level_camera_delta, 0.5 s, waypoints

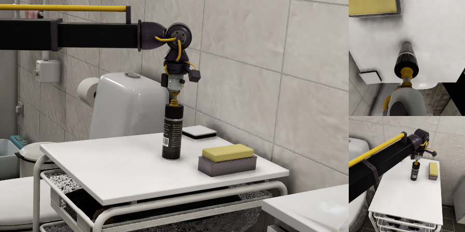R 24 360 1512, 0 100 0, -72 0 -69, 0. Camera 1245, 2 24 97, 100 -7 0

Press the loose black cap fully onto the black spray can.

R500491500500500500500
